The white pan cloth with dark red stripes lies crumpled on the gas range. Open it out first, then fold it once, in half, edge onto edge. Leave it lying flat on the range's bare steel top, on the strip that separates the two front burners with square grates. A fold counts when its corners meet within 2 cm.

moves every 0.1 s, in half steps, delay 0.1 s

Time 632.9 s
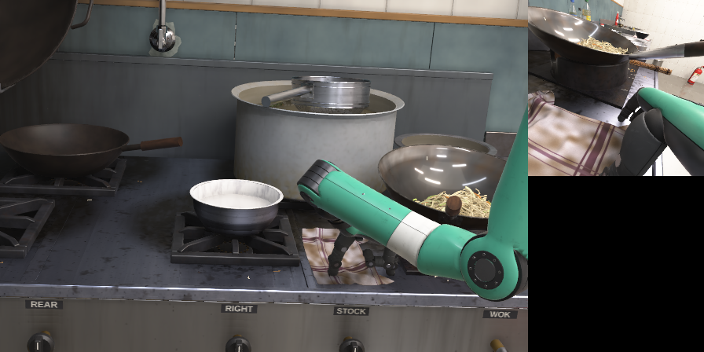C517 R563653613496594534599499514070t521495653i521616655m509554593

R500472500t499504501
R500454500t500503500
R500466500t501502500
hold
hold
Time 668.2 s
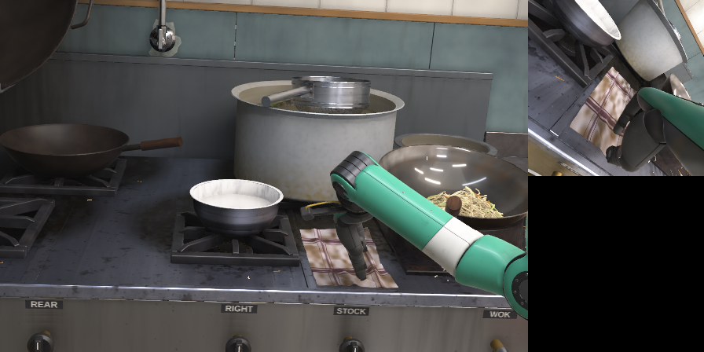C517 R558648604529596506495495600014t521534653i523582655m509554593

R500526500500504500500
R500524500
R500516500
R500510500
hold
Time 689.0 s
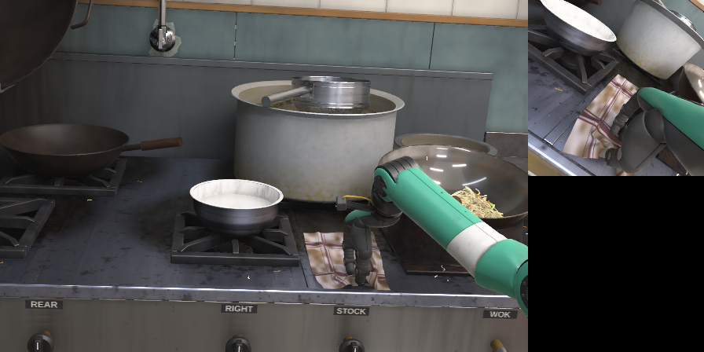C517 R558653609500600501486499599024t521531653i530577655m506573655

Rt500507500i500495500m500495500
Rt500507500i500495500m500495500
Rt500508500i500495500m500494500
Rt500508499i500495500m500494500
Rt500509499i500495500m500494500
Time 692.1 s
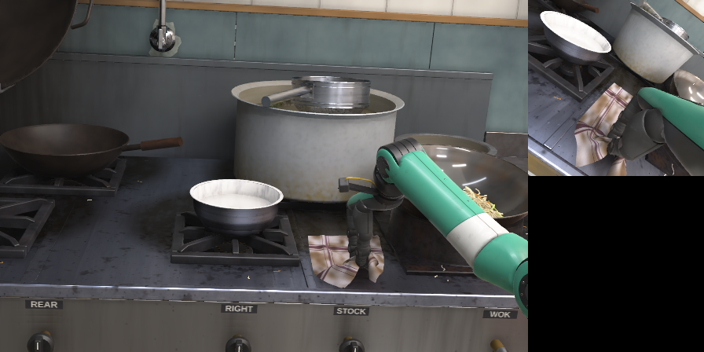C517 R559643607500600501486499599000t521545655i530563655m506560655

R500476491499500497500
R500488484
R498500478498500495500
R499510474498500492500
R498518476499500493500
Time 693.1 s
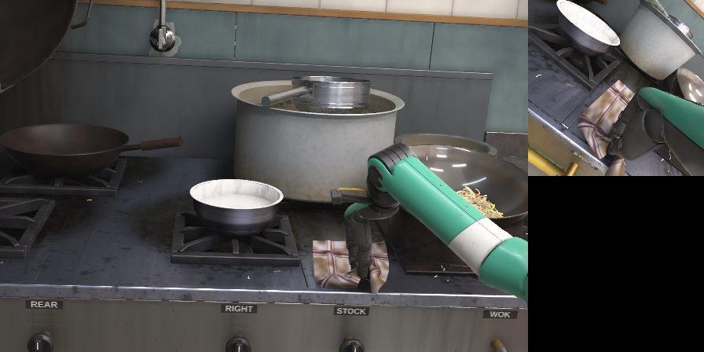C517 R558647598508600499486502599000t521545655i530563655m506560655

R500516491
hold
R500500500
hold
R500496500498500499500
R501480503488502498500
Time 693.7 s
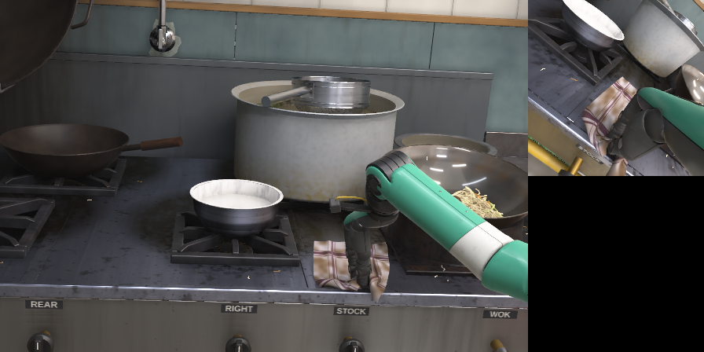C517 R558650596509600498486504599000t521545655i530563655m506560655

R499462506476502498500
R499454506469502498500
R500452504469502498500
R499452506469502498500
R500456504471502498500
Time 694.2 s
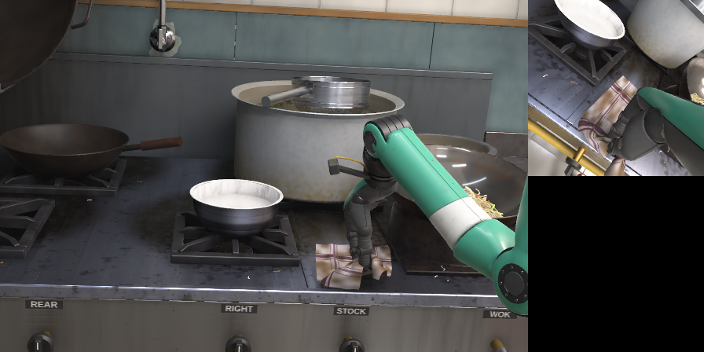C517 R558639597509596475488526596000t521545655i530563655m506560655

R501472503480500498500
hold
hold
hold
hold
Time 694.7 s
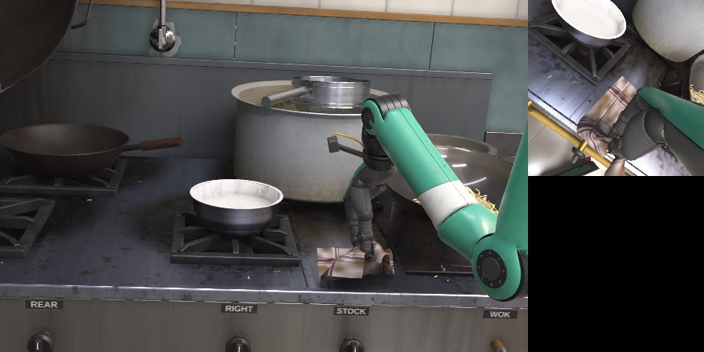C517 R559634596510593464488537592000t521545655i530563655m506560655

hold
hold
hold
R499502486503500499500
R501504470504500500500
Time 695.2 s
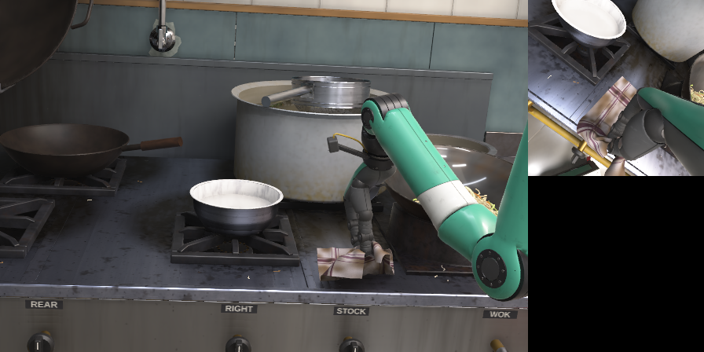C517 R558634596510593464489537592000t521545655i530563655m506560655

R502510469506500501500
R501518473506500501500
R500526479507500499500
R502532485507500499500
R501536487507500499500
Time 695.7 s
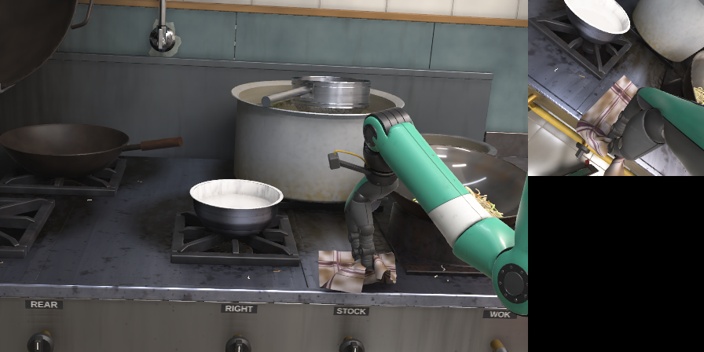C517 R559639589510595470488531594000t521545655i530563655m506560655

R501536487508500498500
R500536488508500498500
R500534488507498499500
R500520491504500500500
hold
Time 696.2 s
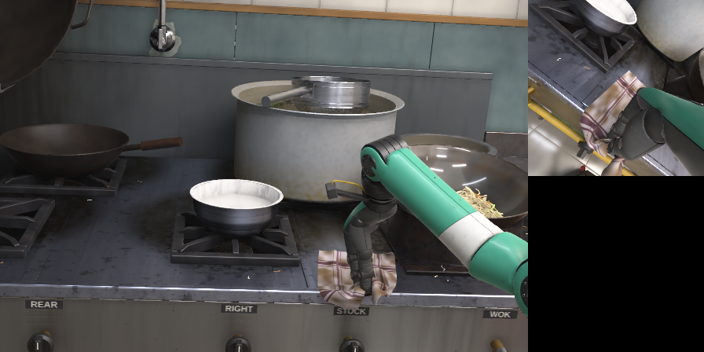C517 R559649586512596476488525596000t521545655i530563655m506560655

R500500500502500501500
hold
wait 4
R499500502t500506498i500498499m500502500
Rt500503498i500505500m500507500
Rt500501498i500509501m500510500
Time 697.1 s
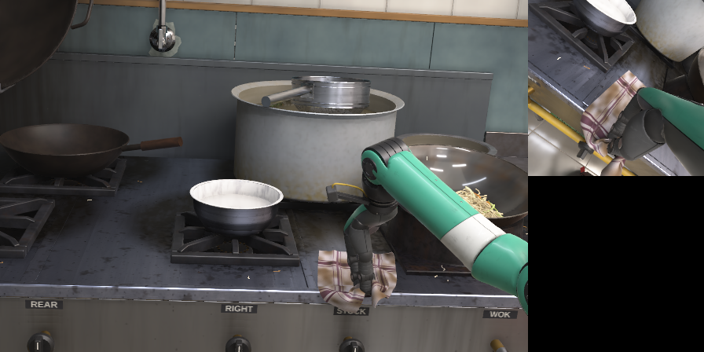C517 R559649586511597477488524596000t521544655i530563655m505561655

Ri500509500
Ri500506498
Ri500506498
Ri500503500
Rt500497500i500504501m500503500
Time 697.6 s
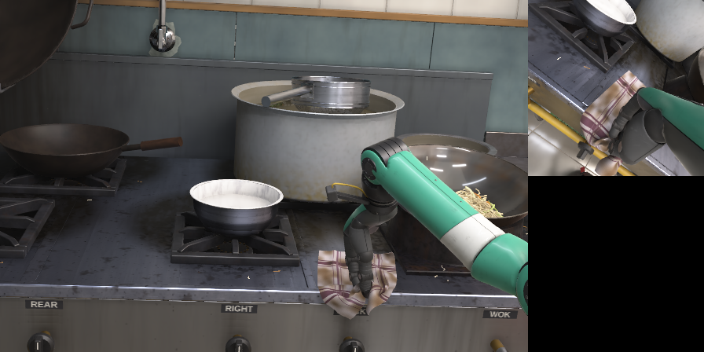C517 R558649586511597477488524596005t521546653i530570654m505571655

R502498501
R501498503
hold
Rt501497500i500502500m500503500
Rt501497500i500503500
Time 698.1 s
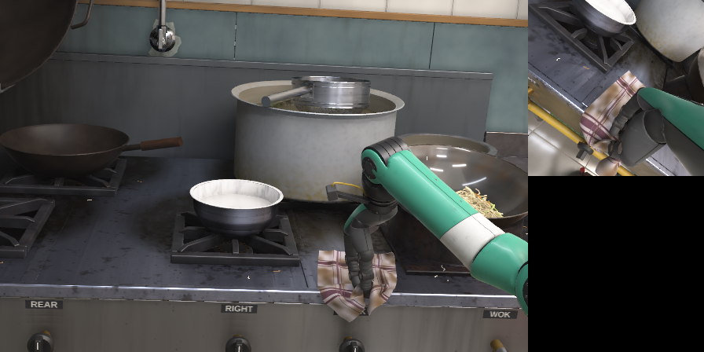C517 R559649587511597477488524596011t521543653i530574655m505573655

hold
Ri500501500
R499498502t500497500i500502500m500503500
Rt500497500i500503500
Rt500497500m500503500
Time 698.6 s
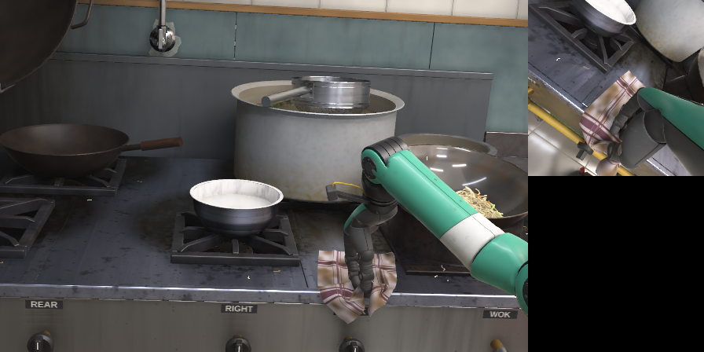C517 R559649587511597477488524596017t522539653i530577655m505577654

hold
Rt500497500i500502500m500503500
R501498503t500497500i500503500
R500496504503500499500m500502500
R498492508505500498500t500496500i500504500m500504500
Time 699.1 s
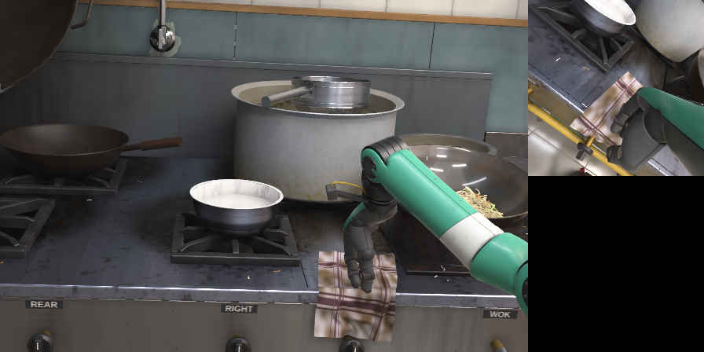C517 R559648587511597477488524596026t521535653i530581655m505581655

R499488511508498498500t500497500m500503500
R498486512508498498500t500495500i500505500m500505500
R499486511508500498500t500498500i500502500m500502500
R498486512510500499500t500494500i500505500m500506500
R499486513510498499500t500497500i500502500m500502500
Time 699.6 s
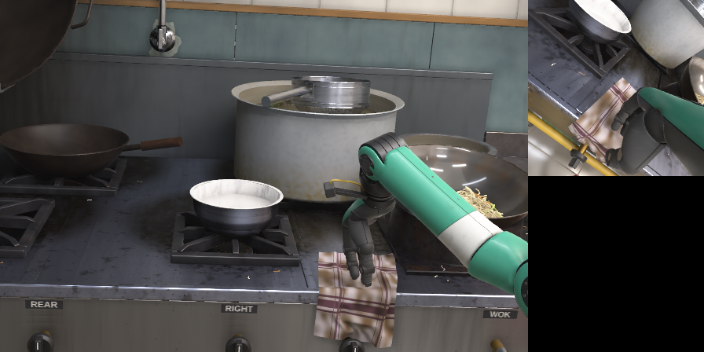C517 R558645590513598484488517598037t521530653i530587655m505587655

R499488518510500499500t500493500i500506500m500506500
R498490524510502499500t500498500i500502500m500502500
R496492535512502500500t500494500i500507500m500506500
R496496544512504500500t500498500i500502500m501502500
R497498551513506501500t501493500i500507500m501507500
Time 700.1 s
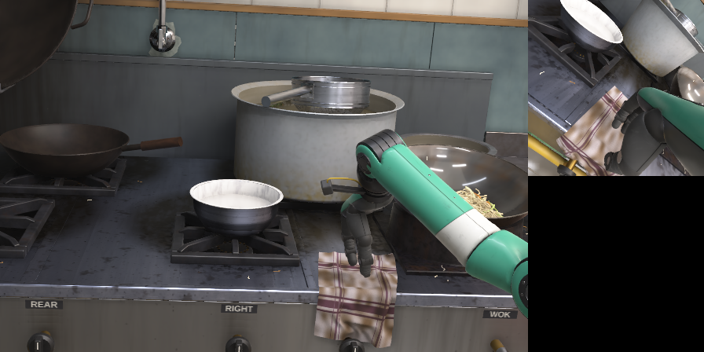C517 R558642597514599494489508599049t521524653i530593655m505593655

R497498549512506502500m500505500
R498496531
Rt500498500
hold
hold
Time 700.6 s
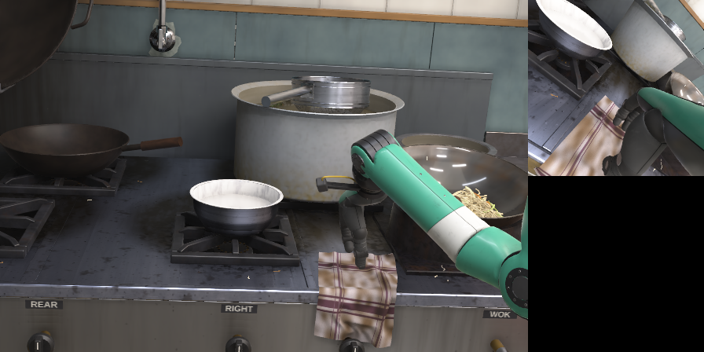C517 R557642607514599501493500600062t522517653i530599655m506599655

hold
Rt500497501i499504501m500494498
Rt500488502i497514502m501474485
Rt500478501i494523500m502459462
Rt500476498i493522497m502465452
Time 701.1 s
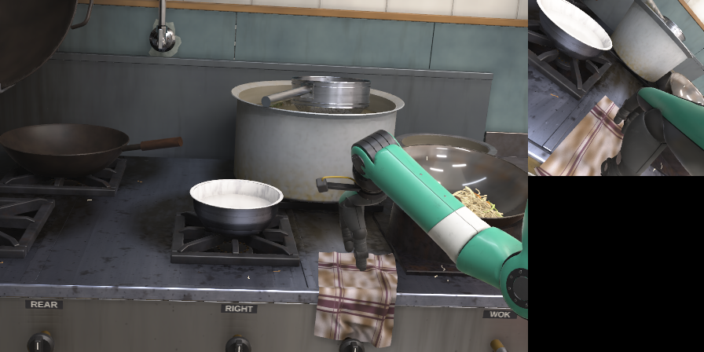C517 R557642607513599501492500600067t521508655i528610657m506580645

Rt500482497i495514496m502483461
Rm501498480
Ri499505498m501499490
Rm500499494
Rm500499496
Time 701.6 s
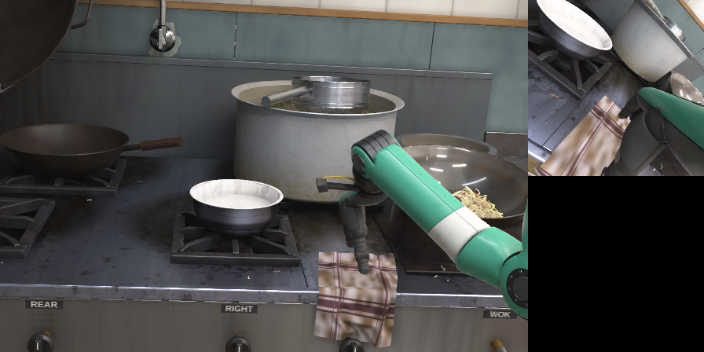C517 R557642607513599501492500600083t521486652i522625654m509555596

hold
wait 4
R504506514501504498500t500503501i500502499
R508514527501508498500t500505501i499500500
R508516530500510500500t500505501
R508512530502510501500t500505501i500499500
